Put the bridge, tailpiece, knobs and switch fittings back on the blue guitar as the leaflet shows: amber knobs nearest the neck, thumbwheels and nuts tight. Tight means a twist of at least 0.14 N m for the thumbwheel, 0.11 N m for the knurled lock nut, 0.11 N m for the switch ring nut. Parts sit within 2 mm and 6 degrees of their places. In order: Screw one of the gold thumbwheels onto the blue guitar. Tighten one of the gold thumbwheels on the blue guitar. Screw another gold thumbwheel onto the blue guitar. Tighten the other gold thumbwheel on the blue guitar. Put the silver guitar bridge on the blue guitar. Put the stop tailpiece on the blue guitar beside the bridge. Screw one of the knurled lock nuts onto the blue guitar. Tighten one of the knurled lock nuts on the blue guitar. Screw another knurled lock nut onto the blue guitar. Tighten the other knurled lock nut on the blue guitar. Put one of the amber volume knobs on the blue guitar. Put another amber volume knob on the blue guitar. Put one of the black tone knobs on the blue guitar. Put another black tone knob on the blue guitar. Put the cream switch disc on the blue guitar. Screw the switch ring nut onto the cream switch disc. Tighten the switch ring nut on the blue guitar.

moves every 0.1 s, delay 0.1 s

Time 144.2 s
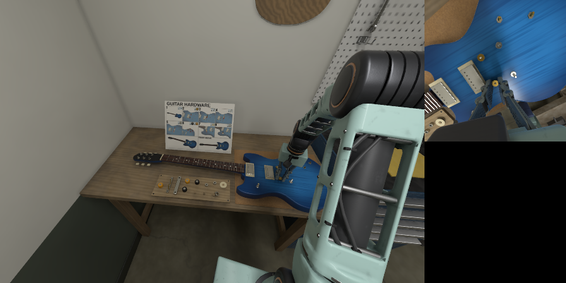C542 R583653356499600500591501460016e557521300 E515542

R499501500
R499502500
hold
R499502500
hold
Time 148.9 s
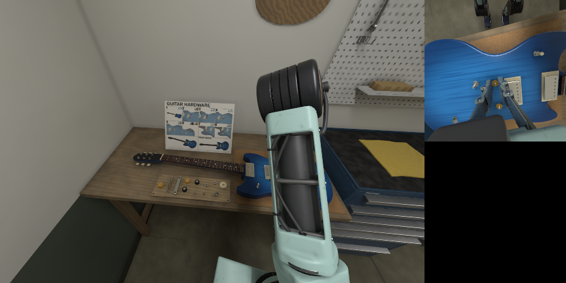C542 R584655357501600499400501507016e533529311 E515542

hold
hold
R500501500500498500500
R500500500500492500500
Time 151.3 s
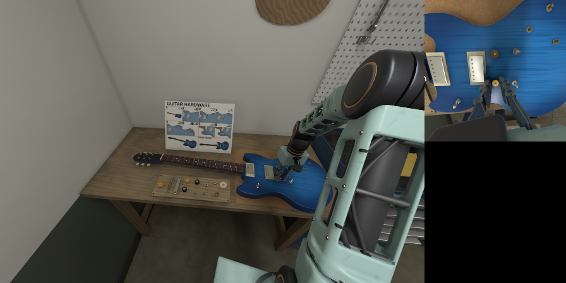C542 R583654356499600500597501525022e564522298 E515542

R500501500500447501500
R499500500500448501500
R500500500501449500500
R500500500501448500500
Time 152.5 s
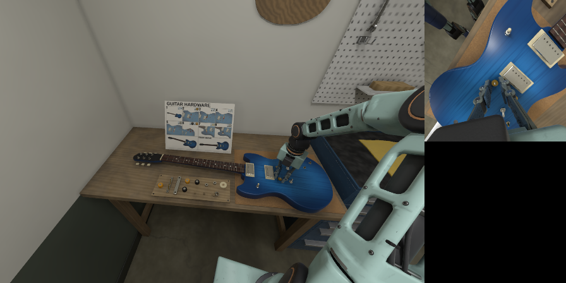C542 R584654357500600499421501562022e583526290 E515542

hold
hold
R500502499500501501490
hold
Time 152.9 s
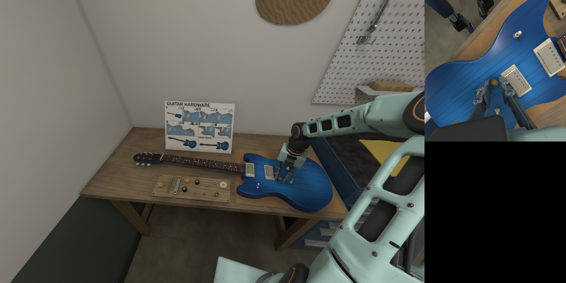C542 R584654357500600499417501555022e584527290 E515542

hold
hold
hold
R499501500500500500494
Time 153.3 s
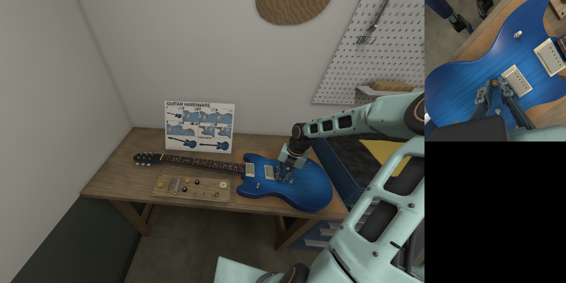C542 R584655357499600499417500556016e584527290 E515542

hold
hold
R500501500500508500500
R500501499499518500500
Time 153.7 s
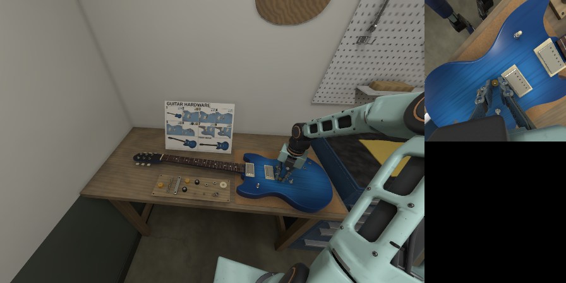C542 R584655357500600499419500559016e583526290 E515542

R500501499499532500500
R500501499499543500500
R500500499500549499500
R499500499499550499500
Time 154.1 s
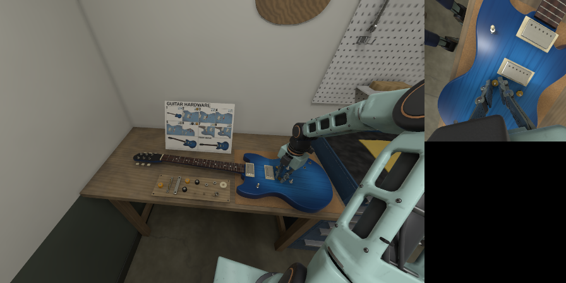C542 R584655356499600499466500594016e578524292 E515542

R499500499499550500500
R499500499499549500500
R499500499499550500500
R499500499499550500500
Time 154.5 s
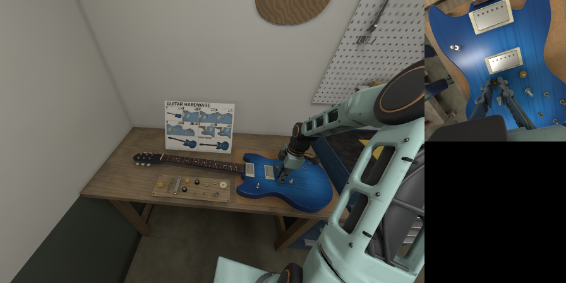C542 R584655356498600500540501592016e571523295 E515542

R499500499499550500500
R499500499499550500500
R499500499499550500500
R499500499499550500500
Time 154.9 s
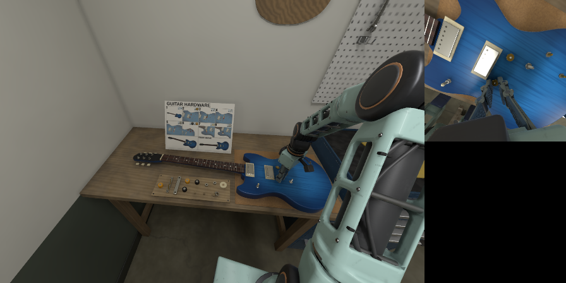C542 R583655356498600500592501540016e565522297 E515542

R499500499499550500500
R499500500499549500500
R499500500499550500500
R499500500499550500500
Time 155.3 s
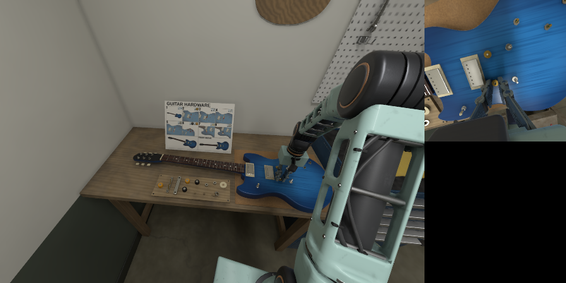C542 R583655356499600501594501466016e558522300 E515542

R499500500500550500500
R499500500500550499500
R499500500499549500500
R499500500499549500500e482504508
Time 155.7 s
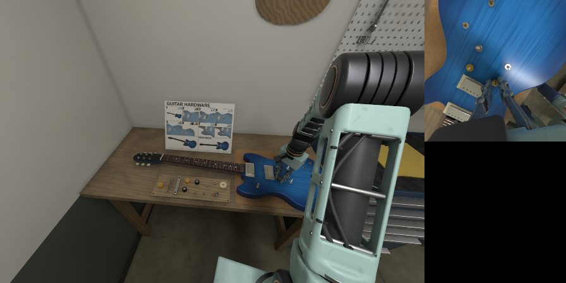C542 R583655356500600501545501411016e552522303 E515542

R499500500499550500500
R499500500500550499500
R499500501500550499500
R500500501499549500500
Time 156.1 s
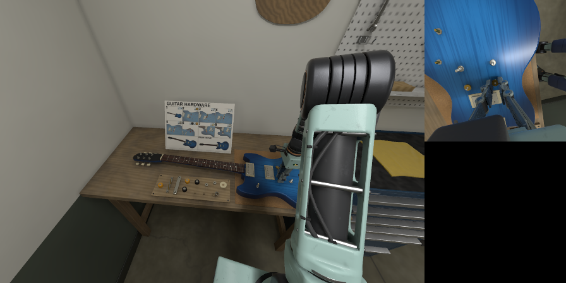C542 R583655357501600501472501404016e544524306 E515542

R500500501499549500500
R501499501500550500500
R501499501500550499500
R501499501499549499500
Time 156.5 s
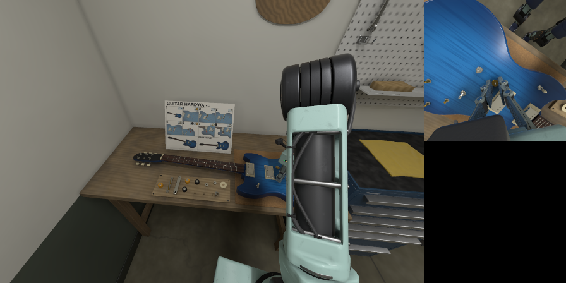C542 R583655357500600500414500449016e538526309 E515542

R501499500499550499500
R501499500500547499500
R501499500500536500500
R501499500500524500500
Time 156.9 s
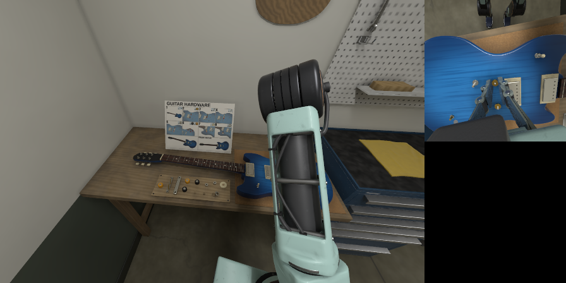C542 R584655357500600499401500514016e532529312 E515542

R501499500500512499500
hold
hold
hold
hold
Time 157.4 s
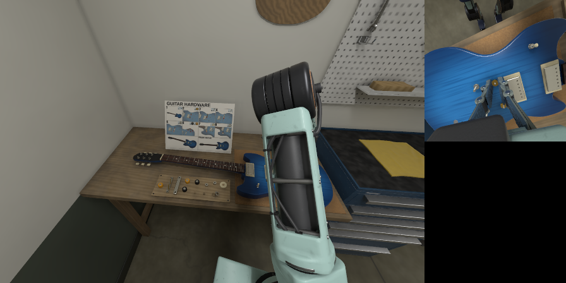C542 R584655357500600499403500524016e531530312 E515542

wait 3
R501499500500500500514
R501499500500500500506
R500499500
hold
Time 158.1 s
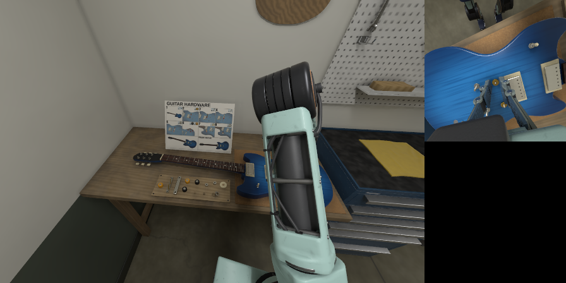C542 R584654357500600499403500524022e531530312 E515542

R499500500500499500500
R499499499500493500500
R499499497500484500500
R499499498500469500500
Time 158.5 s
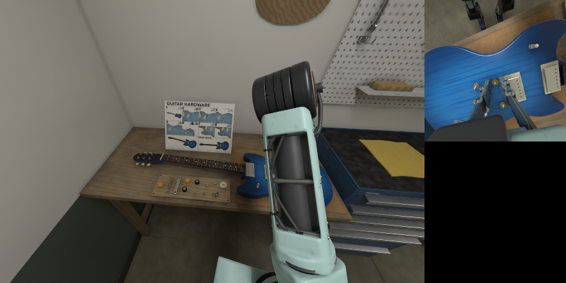C542 R584654357500600499401500517022e532529311 E515542

R499500499500455500500
R500500500500448501500
R500501500500447501500
R500501500501447500500
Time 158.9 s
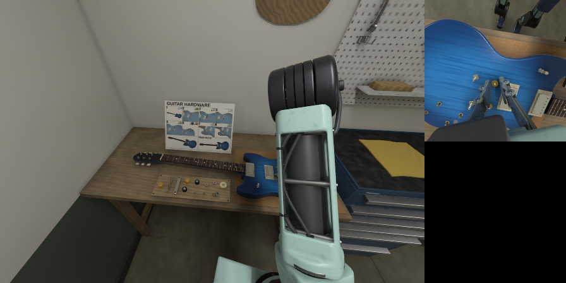C542 R584654356500600499413500452022e539526308 E515542

R499500501501446500500
R500499500500447500500
R500500500500448501500
R500500500500447501500
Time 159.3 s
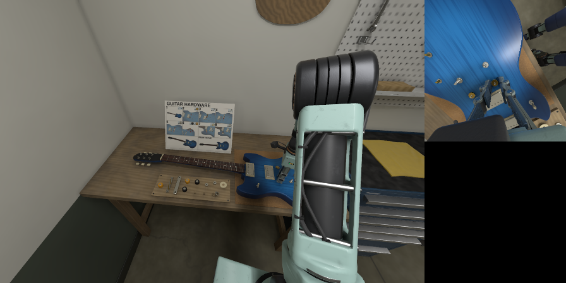C542 R583654356501600500474500403022e546523305 E515542

R501500500500446500500
R500500500501446500500
R500499499501446501500
R500499499500446501500
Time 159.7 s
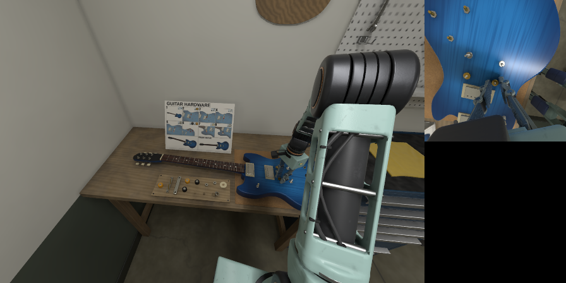C542 R583654356500600501553501415022e553522302 E515542

R500500500500447500500
R500501501500448500500
R500501500500447500500
R500500500500447500500
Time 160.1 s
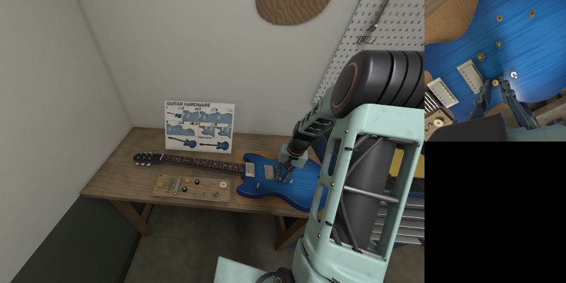C542 R583654356499600500598501479022e560521299 E515542

R500500500500446501500
R500500500500447501500
R500500500500447500500
R500499500501446500500
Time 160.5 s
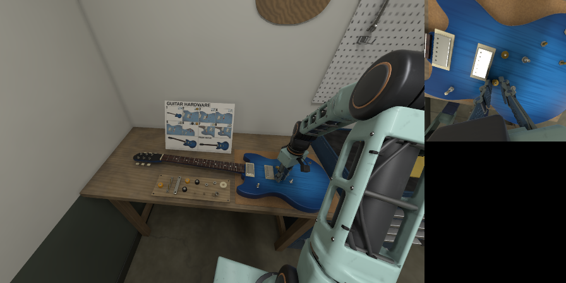C542 R583654356498600499582502557022e566522297 E515542

R500499500501447501500
R500500500500448501500
R500500500500447500500
R499500500501447500500
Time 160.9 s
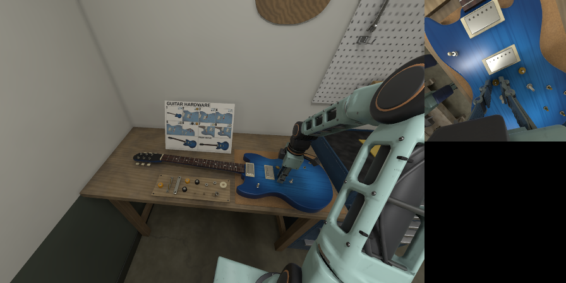C542 R583654356498600499516502599022e573523294 E515542

R500500500501447500500
R500500500500447500500
R500500500500449500500
R500501499500460500500
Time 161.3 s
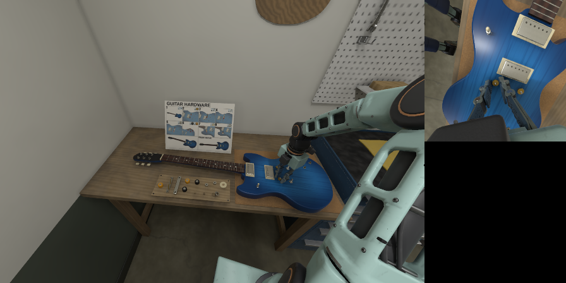C542 R583654356500600499440501580022e580525291 E515542

R500502499500474501500
R500501500500488501500
R500501500500497500500
hold
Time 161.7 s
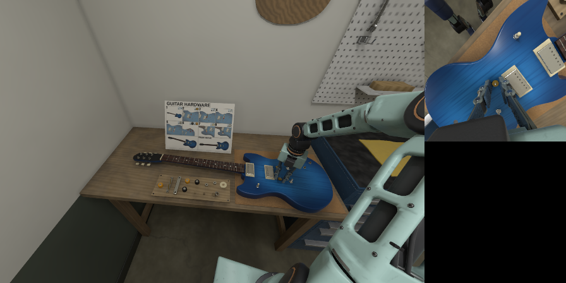C542 R584654356499600499417500556022e583526290 E515542

R500500500500500500490
hold
hold
hold
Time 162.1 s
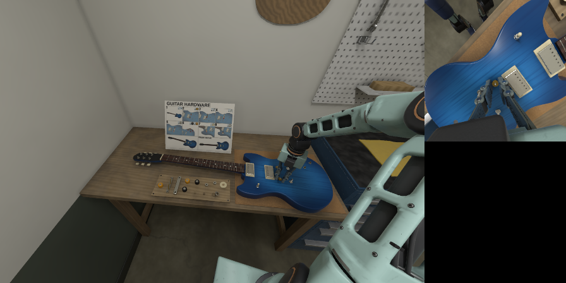C542 R584654356500600499417500556017e583526290 E515542

hold
R500500500500500500494
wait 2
R500500500500508500500
R500500500500518500500
R500501500500532500500
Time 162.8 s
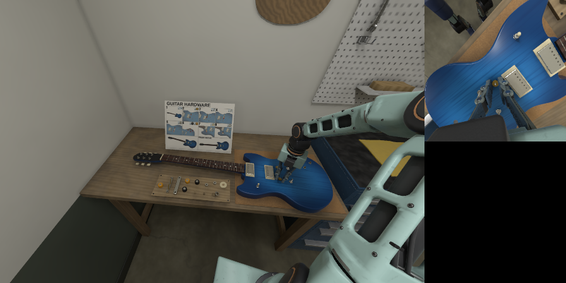C542 R583654356499600499422500563016e582526290 E515542

R500501500500543500500
R500501500499549500500
R500501500499550499500
R500501500499549499500
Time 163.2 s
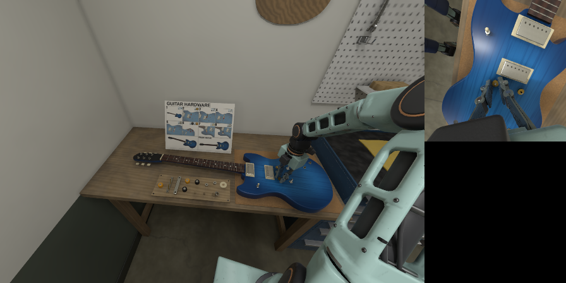C542 R583654356498600499476501597016e576523293 E515542

R500501500499550500500
R500501500499551500500
R500502500499550499500
R501501500499550499500
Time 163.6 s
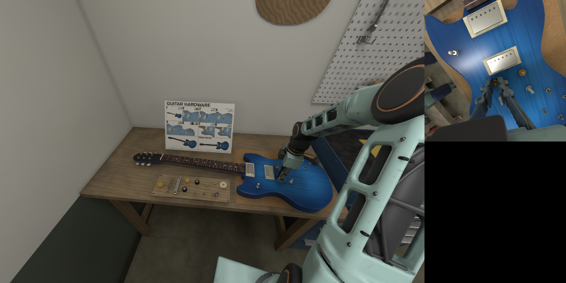C542 R583654356498600500549501587016e569522296 E515542

R501501500499549500500
R501501500500549500500e483499508
R501501500500550499500
R501501500499550499500
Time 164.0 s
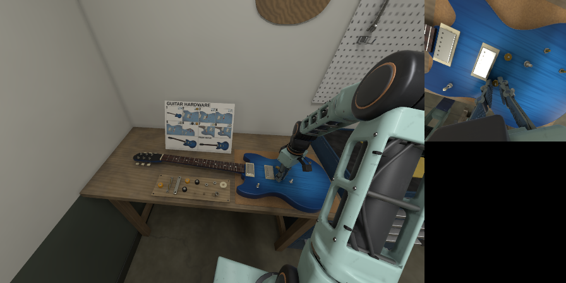C542 R583654356498600501595501531016e562522299 E515542

R501501500499550500500
R501500500499550500500
R501500500500549499500
R501500500500549499500
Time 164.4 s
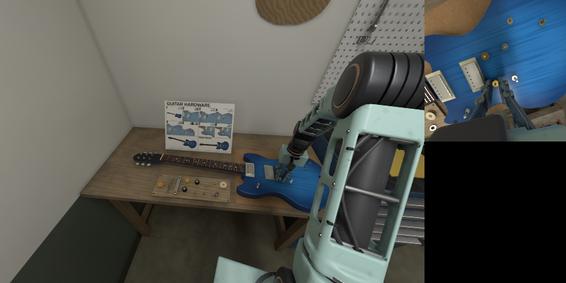C542 R583654357499600500590501457016e556522301 E515542

R501500500500549500500
R500500500499549500500
R500501500499550499500
R500501500500550499500
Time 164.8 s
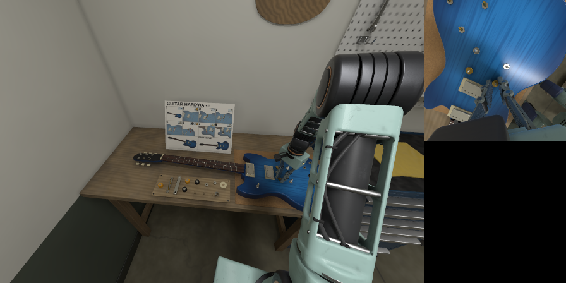C542 R583654357499600500537501407016e550523304 E515542

R500501500500550500500
R500501500499550500500
R499501500499550499500
R499501500500550499500
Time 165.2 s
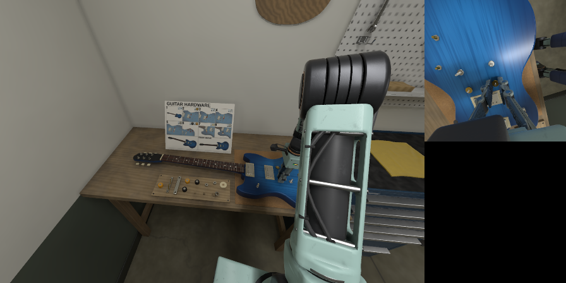C542 R584654357500600500463500407016e543524307 E515542

R499501500500550500500
R499501499499550500500
R499501499499549499500
R499501499499549499500
